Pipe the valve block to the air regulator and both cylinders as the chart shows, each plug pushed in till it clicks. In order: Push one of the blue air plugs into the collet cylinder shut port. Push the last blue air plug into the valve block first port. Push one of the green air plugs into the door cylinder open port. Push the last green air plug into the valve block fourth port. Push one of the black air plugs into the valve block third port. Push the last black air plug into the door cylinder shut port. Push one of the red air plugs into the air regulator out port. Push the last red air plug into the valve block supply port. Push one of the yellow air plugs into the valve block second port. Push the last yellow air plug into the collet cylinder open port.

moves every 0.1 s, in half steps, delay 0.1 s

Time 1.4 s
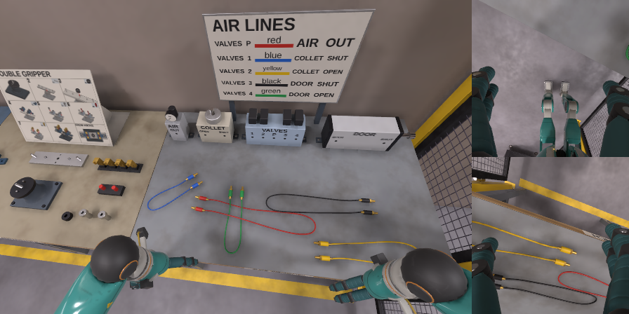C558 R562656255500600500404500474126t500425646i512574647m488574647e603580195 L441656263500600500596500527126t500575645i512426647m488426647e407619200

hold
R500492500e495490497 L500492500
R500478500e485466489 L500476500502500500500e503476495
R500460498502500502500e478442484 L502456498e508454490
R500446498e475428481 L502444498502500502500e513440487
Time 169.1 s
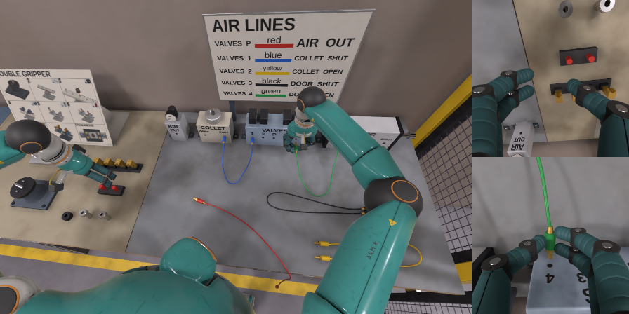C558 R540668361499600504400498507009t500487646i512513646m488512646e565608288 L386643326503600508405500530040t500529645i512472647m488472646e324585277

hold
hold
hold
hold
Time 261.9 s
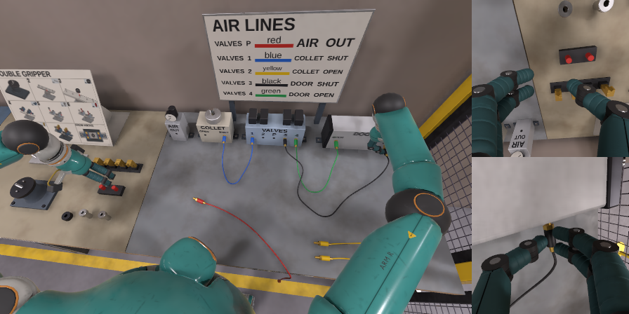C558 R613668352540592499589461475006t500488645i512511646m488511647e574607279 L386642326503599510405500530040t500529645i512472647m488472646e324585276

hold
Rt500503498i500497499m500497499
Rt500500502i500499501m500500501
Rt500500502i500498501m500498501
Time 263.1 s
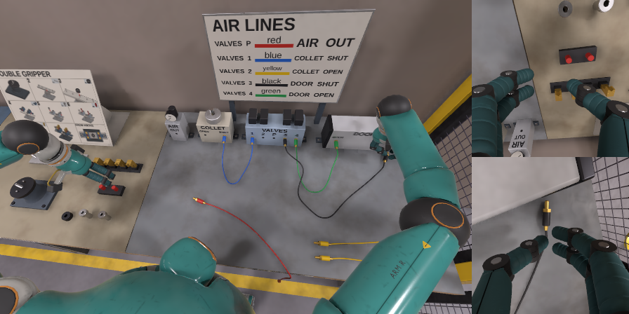C558 R613666349538592501583466455004t500489645i512510646m488510647e577606275 L386642326503599510405500530040t500529645i512472647m488472646e324585276

R500498490516536505500
R498500491516534505500
R501498492516534505500
R501498492515536506500
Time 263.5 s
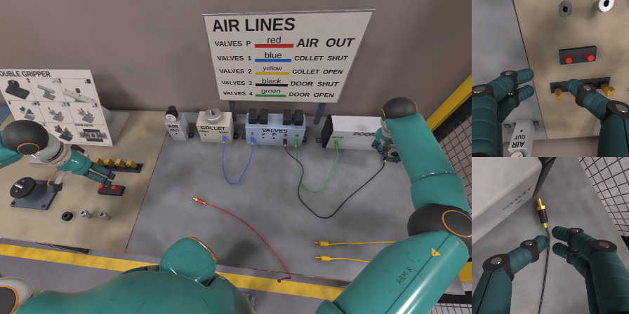C558 R613666347535593503568476431004t500489645i512510646m488510647e579606272 L386642326503600510405500530040t500529645i512472647m488472646e324585276

R500500493515536506500
R500500493514536505500
R500500493514536505500
R501500494515536506500
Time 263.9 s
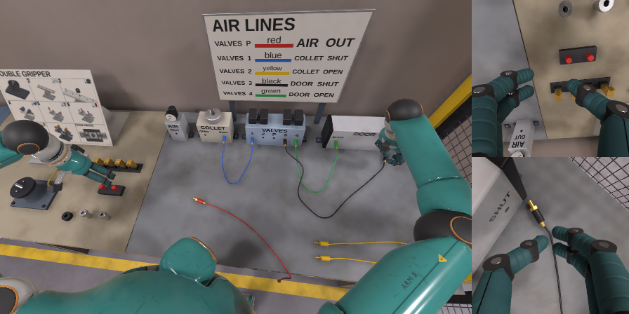C558 R613666345533594504548487413004t500489645i512510646m488510647e581606269 L386642326503600510405500530040t500529645i512472647m488472646e324585276

R501500494515534506500
R501500494512534506500
R502500496512536506500
R500498497513536507500
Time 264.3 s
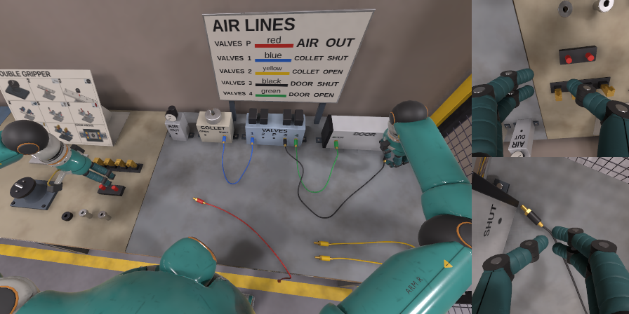C558 R613666344530595506523498403004t500489645i512510646m488510647e582607267 L386642326503599510405500530040t500529645i512472647m488472646e324585276

R500498497513536507500
R502500499512536506500t500498500i500502500m500502500
R502502499512536506500t500491500i500509500m500509500
R500500500512536506500m500509500
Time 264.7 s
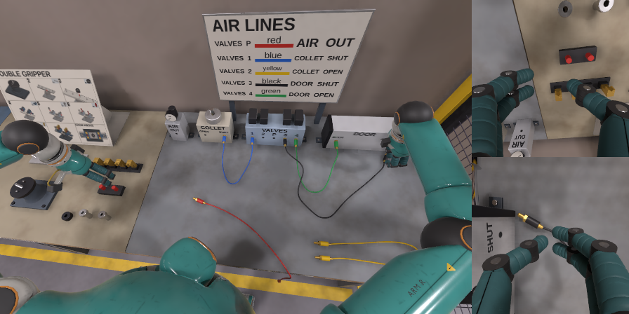C558 R613666344527596508492510401008t500487645i512512646m488511647e583607266 L386642326503600510405500530040t500529645i512472647m488472646e324585276

R502500499512536506500
R503500500512536509500
R503500500512536509500
R501500502510536507500
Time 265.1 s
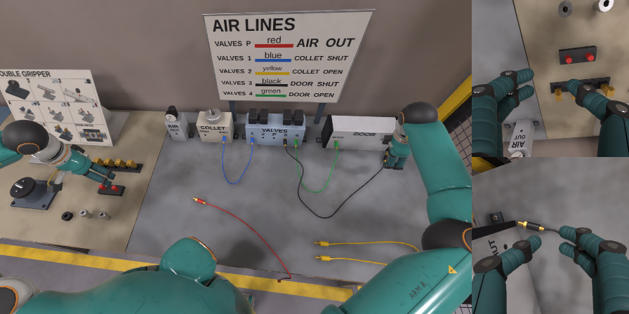C558 R613666344524597509465517408022t500480645i512519646m488519647e583608265 L386642326503599510405500530040t500529645i512472647m488472646e324585276

R503502500510536507500
R503502500510536507500
R503502500510538507500
R502502503509538508500
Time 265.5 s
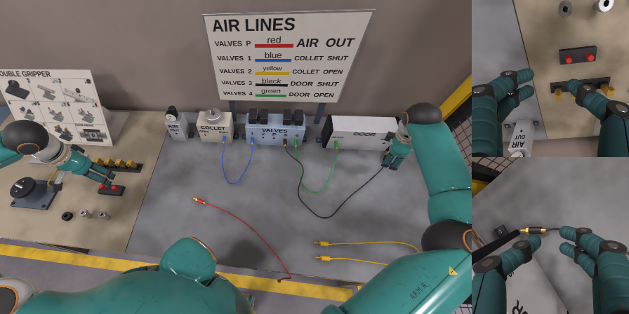C558 R614666344521597511440522423022t500480645i512519646m488519647e583608265 L386642326503600510405500530040t500529645i512472647m488472646e324585276

R502502503509536508500
R504502505509536508500
R505502504509536508500
R504502505509536508500
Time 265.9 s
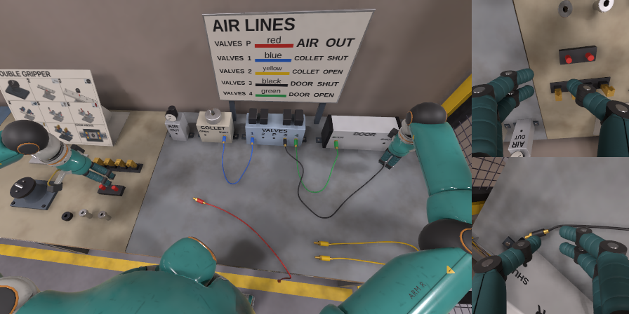C558 R614667344518598511422522441022t500480645i512519646m488519647e583609266 L386642326503600510405500530040t500529645i512472647m488472646e324585276

R504502502509536508500
R502502503509538508500
R504502505509538508500
R505504506507536510500
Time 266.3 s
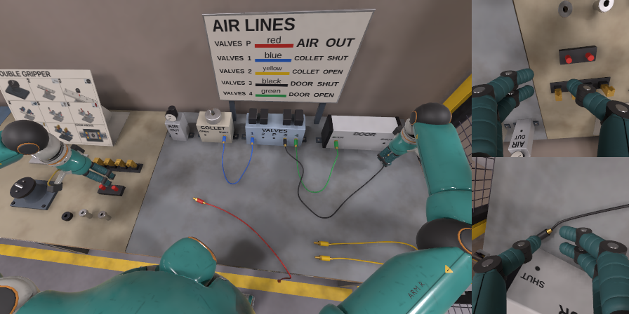C558 R615667345515598514406519470022t500480645i512519646m488519647e582610267 L386642326503599510405500530040t500529645i512472647m488472646e324585276

R505504506507536510500
R505504506507536510500
R506502505507536510500
R505502506507538510500
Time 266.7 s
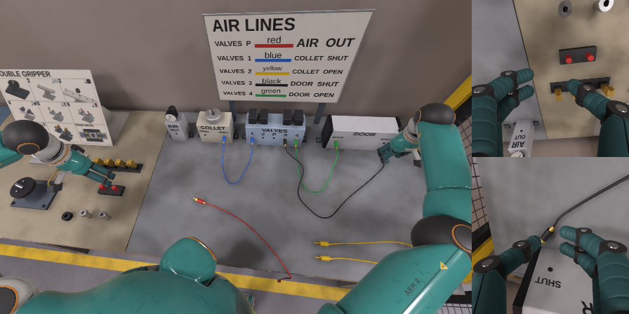C558 R616668347512598515401513494022t500480645i512519646m488519647e581610268 L386642326503600510405500530040t500529645i512472647m488472646e324585276

R503504508507538510500
R505506509505536509500
R507504510505536509500
R505504509506536511500
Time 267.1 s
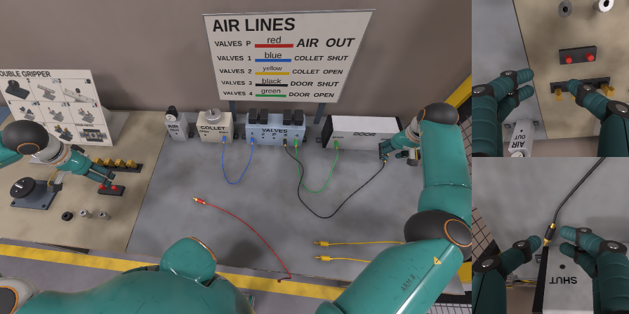C558 R617669348510598516403506522022t500480645i512519646m488519647e580611271 L386642326503599510405500530040t500529645i512472647m488472646e324585276

R506504508505532509500
R505502506503526508500
R502502503502516503500
hold
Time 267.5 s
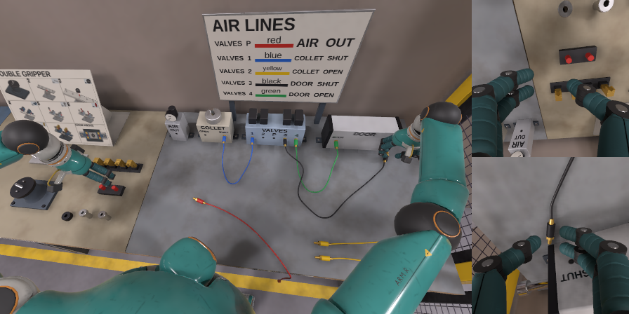C558 R618669350507598518410499544022t500480645i512519646m488519647e577611275 L386642326503600510405500530040t500529645i512472647m488472646e324585276

hold
R500500500
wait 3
R500504500
hold
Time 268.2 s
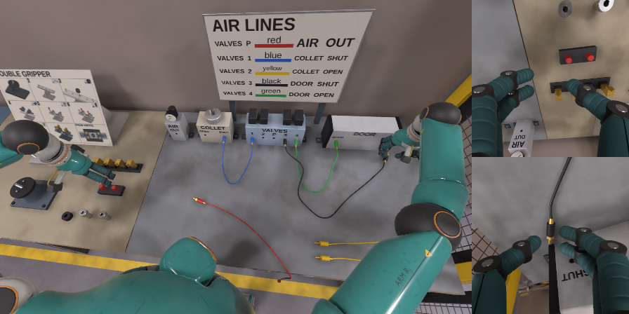C558 R618670350507598518410499544022t500480645i512519646m488519647e577611275 L386642326503600510405500530040t500529645i512472647m488472646e324585276

hold
hold
R500506503500502500500
R501510504
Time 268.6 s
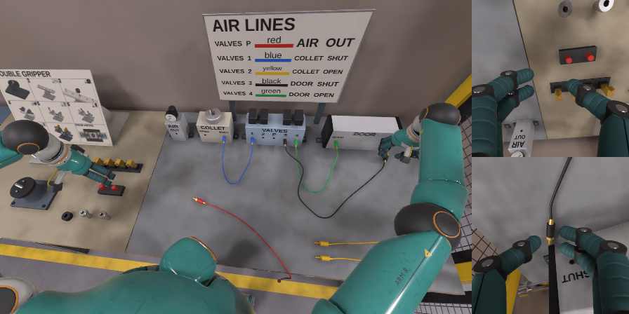C558 R618670350508598518411499545022t500480645i512519646m488519647e577612275 L386642326503599510405500530040t500529645i512472647m488472646e324585276

R499514506498502501500
R499516506498504501500
R499518506
R502518503500502500500
